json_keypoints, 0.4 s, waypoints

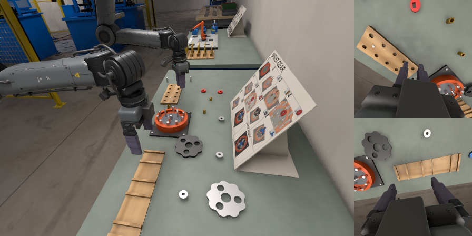R 270 -255 157, 0 0 -100, 0 -100 0, 94. L 302 219 92, 0 -1 -100, 55 -84 0, 27. Base. Camera 465 -614 506, -19 78 -59, 98 18 -7
{"right": {"points": [270.5, -255.1, 276.9, 270.2, -198.2, 156.8, 270.0, -312.2, 156.9]}, "left": {"points": [302.1, 220.3, 212.2, 314.7, 200.0, 92.3, 289.1, 239.0, 92.1]}, "base": [0.0, 0.0, 0.000]}

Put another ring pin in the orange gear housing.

{"right": {"points": [270.5, -255.1, 276.9, 270.3, -198.2, 156.8, 270.1, -312.2, 156.9]}, "left": {"points": [314.8, 366.2, 211.1, 327.5, 346.6, 91.2, 301.9, 385.5, 91.1]}, "base": [-0.1, 0.0, 0.000]}
